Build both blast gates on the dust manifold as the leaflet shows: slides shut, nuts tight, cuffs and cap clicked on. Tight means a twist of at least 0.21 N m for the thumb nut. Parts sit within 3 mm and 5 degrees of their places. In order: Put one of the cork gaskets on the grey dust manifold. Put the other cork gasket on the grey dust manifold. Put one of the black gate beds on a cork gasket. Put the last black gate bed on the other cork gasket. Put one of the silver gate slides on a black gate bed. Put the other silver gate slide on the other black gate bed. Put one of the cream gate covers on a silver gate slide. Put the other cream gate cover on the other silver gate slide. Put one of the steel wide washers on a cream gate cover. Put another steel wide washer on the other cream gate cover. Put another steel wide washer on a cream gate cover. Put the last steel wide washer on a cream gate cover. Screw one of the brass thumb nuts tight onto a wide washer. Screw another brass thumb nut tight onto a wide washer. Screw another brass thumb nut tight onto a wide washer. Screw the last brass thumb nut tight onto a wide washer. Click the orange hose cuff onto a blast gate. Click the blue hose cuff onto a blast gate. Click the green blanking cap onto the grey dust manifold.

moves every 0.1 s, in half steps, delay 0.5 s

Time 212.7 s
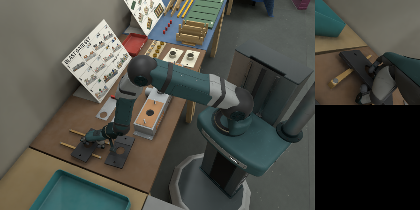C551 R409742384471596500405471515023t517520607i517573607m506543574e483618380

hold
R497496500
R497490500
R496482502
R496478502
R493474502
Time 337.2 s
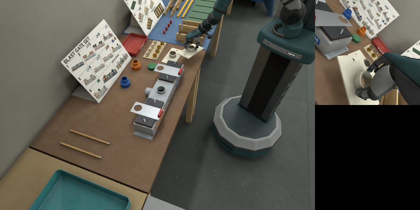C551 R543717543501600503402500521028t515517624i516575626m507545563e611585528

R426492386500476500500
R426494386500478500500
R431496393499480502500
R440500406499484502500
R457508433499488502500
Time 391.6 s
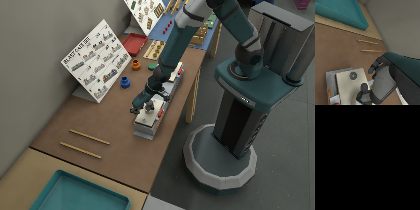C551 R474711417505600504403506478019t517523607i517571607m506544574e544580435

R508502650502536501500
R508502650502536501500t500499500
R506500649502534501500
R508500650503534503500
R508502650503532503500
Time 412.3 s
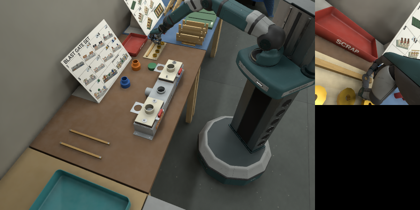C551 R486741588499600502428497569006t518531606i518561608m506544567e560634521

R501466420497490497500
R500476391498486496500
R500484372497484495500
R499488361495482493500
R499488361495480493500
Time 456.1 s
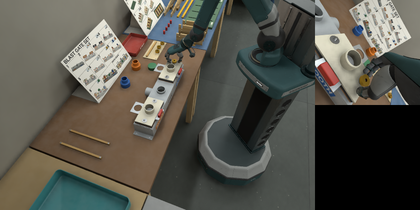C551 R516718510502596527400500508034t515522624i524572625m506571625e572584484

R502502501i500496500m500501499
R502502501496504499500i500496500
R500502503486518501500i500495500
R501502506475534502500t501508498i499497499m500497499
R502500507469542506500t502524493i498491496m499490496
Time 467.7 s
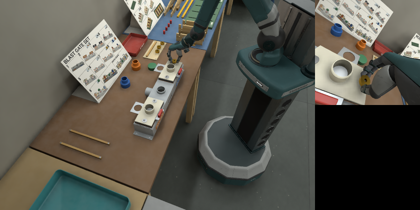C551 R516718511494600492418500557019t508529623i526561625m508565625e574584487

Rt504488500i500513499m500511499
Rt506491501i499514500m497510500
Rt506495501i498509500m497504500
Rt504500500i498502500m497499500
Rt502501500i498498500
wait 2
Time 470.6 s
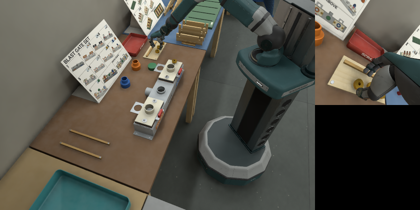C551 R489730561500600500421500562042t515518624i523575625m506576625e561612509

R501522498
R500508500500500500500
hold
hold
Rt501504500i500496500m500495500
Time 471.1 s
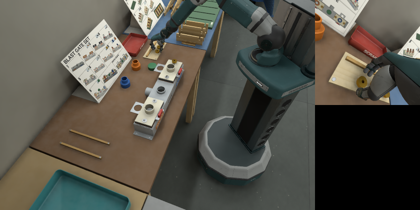C551 R489737562500600500421500562042t515518624i523575625m506576625e559617511

hold
Rt500504500i500496500m500495500
Rt500503500i500496500m500495500
Rt500503500i500496500m500496500
Rt500503500i500496500m500495500
Rt500503500i500496500m500495500
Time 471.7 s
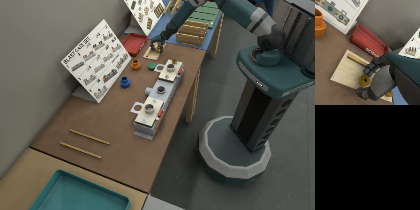C551 R489738562500600500421500562036t515521624i523572625m506572625e559618511

Rt500504500i500496500m500495500
Rt500499500i500496500m500501500
Rt500501500i500501500m500499500
Rt500505499i500499500m500497499
Rt501509498i500498499m500495498
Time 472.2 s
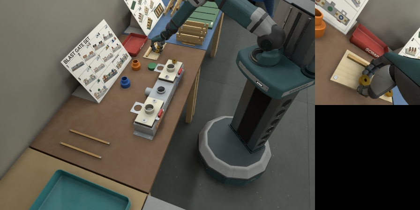C551 R489738562500600500421500562026t515525624i523566625m506565625e559618511

hold
Ri499497499
hold
Rt500508499m500495499
hold
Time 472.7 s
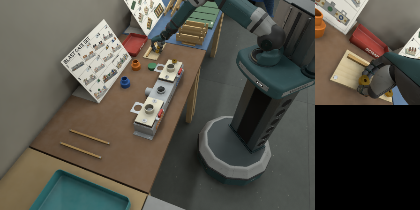C551 R489738562500600500421500562024t515525624i524565625m507564625e559618511

hold
Ri500496499
hold
R500496500
R500480500
R501462498
R499446494
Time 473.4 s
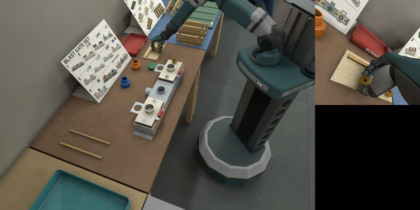C551 R489738562500600500421500562023t516526624i523565625m507564626e559618511

R500442484500498500500
R498448462500494500500t500510498
R497460435498490499500t500511497m499494497
R494470407498486499500
R494476388500482500500i499496499
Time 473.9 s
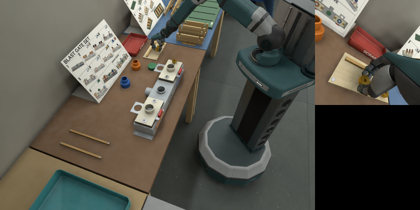C551 R489731561500600500421500562023t516526625i524564625m507564626e560613510

R494480376500478500500t500510498m500494498
R494482370498478499500
R492482369498478499500
R492482369498476499500
R496482367500474500500
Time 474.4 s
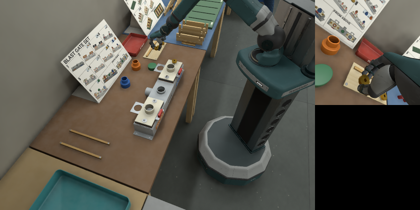C551 R488721543500600501416500554022t515526624i524564625m506564625e562601500

R504482368500476500500
R521480372498476499500
R542480381498480499500
R562484403498484499500
R569490427498488499500
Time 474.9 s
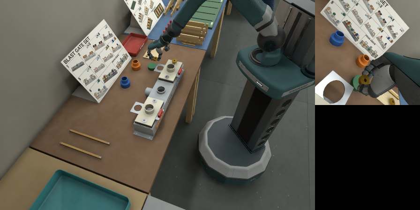C551 R487717513500600501407500537023t515526624i524564625m506564625e563593487

R555502452498492499500
R534512471
R516510484
R505504494
hold
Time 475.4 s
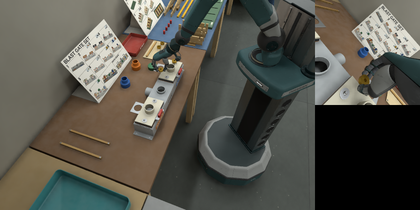C551 R499712483500600501402500518023t515526624i524564625m506564625e571583473

hold
R499502502
R499506502502500501500
R499508504
R499508504500500503500
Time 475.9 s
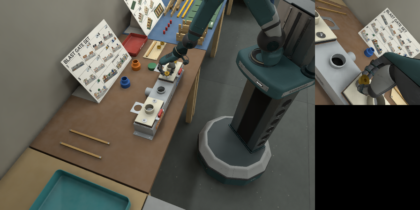C551 R504713479501600500401500517023t515526624i524564625m506564625e572582471

hold
R500502500
hold
hold
R502504501
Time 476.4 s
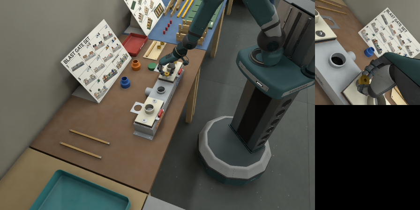C551 R503715480499600501401499517023t515526624i524564625m506564625e570583472

R502508501
R502508501
R500508500500498500500
hold
R502502501500500500500
R502502501500500500500
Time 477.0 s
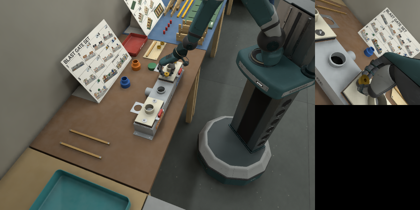C551 R503716480499600501401499517023t515526624i524564625m506564625e569584472

hold
R500502500t499508498i500497499m500496499
R500504500498500499500t500503500i500499500m500499500
R504506498497502497500t500499500i500501500m500501500
R519508495t500497500i500503500m500503500
R532506496t500495500i500504500m500504500
R532504511500504500500t500497500m500501499
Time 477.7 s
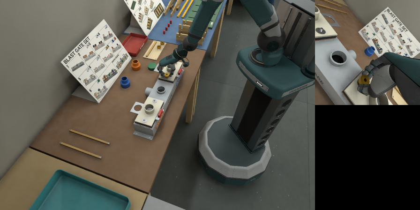C551 R503717480499600501401499516023t515526624i524564625m506564625e569584472

R522504526500508497500i499497499
R497504526i498491499m500494498
R472502518i497487498
R457502511i498489498
R456500505i499496499m500502500
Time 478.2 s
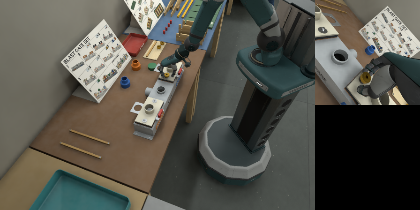C551 R507717481499600501402499519038t515522625i526577626m506574627e570584472

R476500488500496500500i500502501
R493498468502492501500i501504501
R493498458500490503500t504506500
R488500459499492502500t509508499
R504500470t511513499
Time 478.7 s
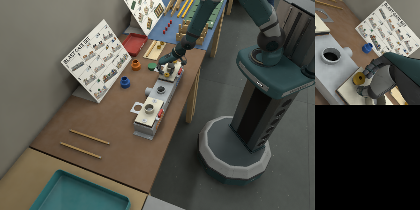C551 R501718485501600500402501521033t514520625i523566624m506569625e567586474

R530500483500498500500t507515498
R546498489500498500500t502508499
R545498493t498499500
R527500512500504500500t497496501
R514502533498510499500
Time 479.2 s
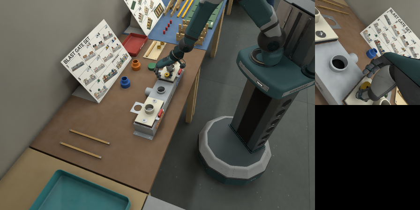C551 R500718476500600500401500514036t516520624i524570625m506570625e566586471

R513502544498512499500m499490498
R513504544500510497500m498486498
R496504536m499486497
R474502522i497489499
R457500514500502500500i497489499m500501500
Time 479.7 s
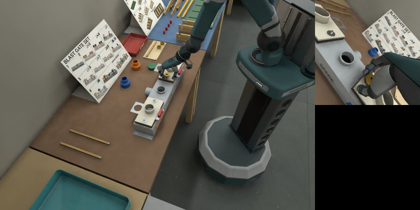C551 R507717477500600500401499516037t516524624i524571625m508581627e570583471

R456500505500500500500i499496499m500505501
R476500488500496500500i500501500
R493498471502492501500
R492500460500492503500t504506500
R486500460499492502500t508508500
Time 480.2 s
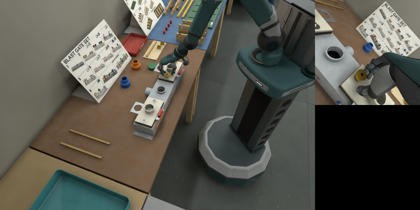C551 R503718485501600500402501521030t516523624i523569625m506566624e568585474

R504500470500494500500t510513499i501501500
R531500482t507515498
R546498489
R542498493t499500500
R527502512500504500500t497496501
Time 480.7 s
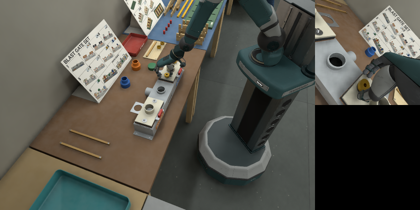C551 R499718478500600500401500515042t512513625i523570625m506570625e566586471

R516502531500508500500m500494499
R514502543498512499500m499489498
R513502544500512497500m498486498
R496504536i498493499m499486497
R474502522i497489499
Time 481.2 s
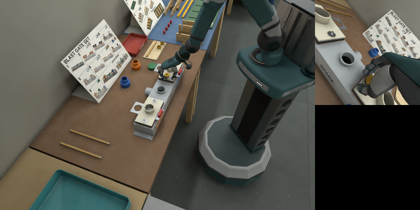C551 R507718476500600501401500514034t517526624i524571625m507579626e569584470

R457502514i497489499m500501500
R455500507500500500500i499496500m500504501
R475500487500496500500i500501500m500504501
R493498468502492501500
R492500460502490501500
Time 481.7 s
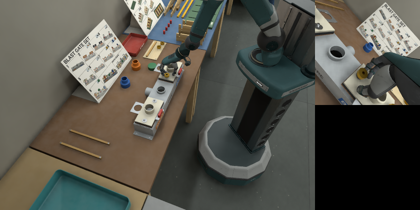C551 R505718484500600500402500521031t515523624i524572625m506566624e569585474

R486500460499492502500t509508500
R504498470499496502500t511512499
R528500482t507515498
R529500493t503509499
Rt498500500
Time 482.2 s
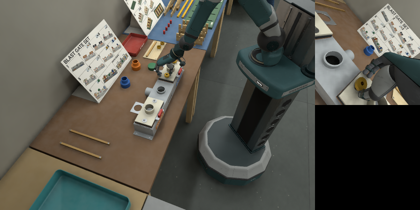C551 R500718480501600501401501516041t508514624i523570625m506570625e566586472

R501500498t497496501
hold
R504500498
R518500497
R528500497
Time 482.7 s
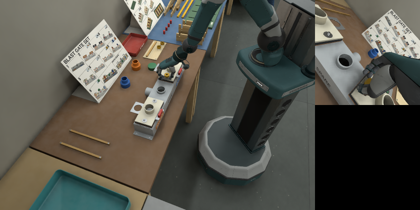C551 R503718476500600500401500514028t518527624i523570625m506570625e568585470

R525500513500504500500
R517500533501508498500
R514502543500510497500m499490498
R513502544500512497500m499486497
R496502536m499486497
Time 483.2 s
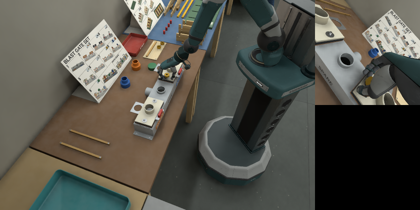C551 R506718475500600500401500514035t516523624i523570625m506576626e569584470

R474502522i498489499m499491498
R457502514i499490499m500501501
R455500507500498500500i500496500m500504501
R476500488500496500500i500501500m501505501
R494498469500492503500
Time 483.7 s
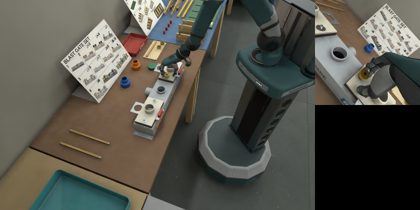C551 R507718483500600500402500521035t515523624i525577626m506568624e570584473

R492500460500492503500t504506499
R486500460500492500500t509508499
R504498470500494500500t510512499
R531498482t507515499
R546500489
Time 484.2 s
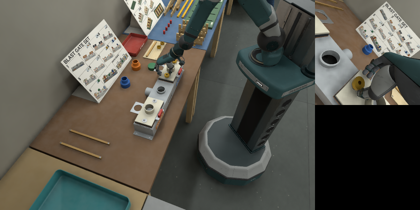C551 R500718483501600500402501519037t509518625i524569625m506570625e567586474

R542500493t499500500
R527502512500504500500t497496500
R516502531498508499500t497496501m499494499
R514502543498512499500m498490498
R513502544500512497500m497486497
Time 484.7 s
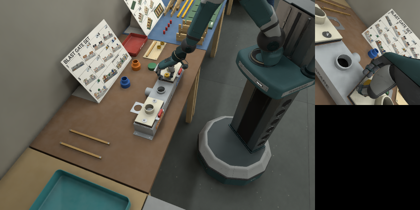C551 R503718476500600500401500514029t518526624i524570625m507571625e568585470

R496504536m498486497
R474502522i498489499m500492498
R457500514i498489499m501501501
R455500507500500500500i499496500m501504502
R476500488500496500500i500501500m500504501
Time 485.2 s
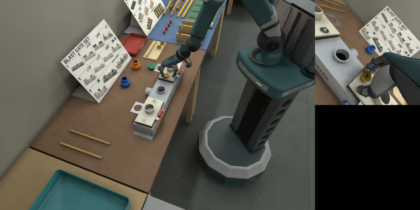C551 R507718482500600500402500520038t516523625i526580626m506573625e570583473

R493498468502492501500m500502500
R492500460502490501500t505506499m500501500
R486500460499492502500t509507499
R504500470499496502500t510512499
R531500482t507514498
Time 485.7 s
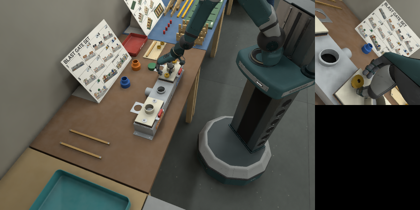C551 R500718484501600500402501520036t511518625i523568625m506570625e567586474

R546498489500498500500t502508499
R544498495t498500500
R527502512500504500500t497497501
R516502531498510499500
R514502543498512499500m499489497
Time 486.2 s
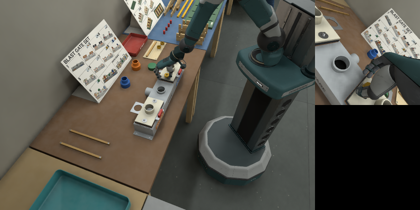C551 R502718476500600500401500514031t518524624i524570625m506570625e567585470

R513502544500510497500t499499500m498486497
R496504536m499486496
R474502522i498489499m499491498
R457502514i498489499m500501501
R455500507i499496500m500504502
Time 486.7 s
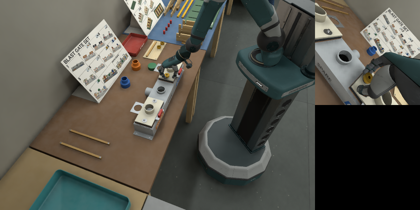C551 R507717479499600500402499518039t516524624i525577626m507579627e570583472

R476500488500496500500i500501500m501505501
R494498469500492503500
R492500460500492503500t505505500m500501500
R486500460500492500500t509507500
R504498470500494500500t511512500
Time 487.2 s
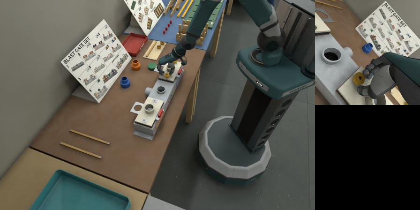C551 R501718485501600500402501521032t514521624i523568625m506568625e567586474

R528500482t508514499
R528500492t503508499
Rt498500500
R501500498t496497500
hold
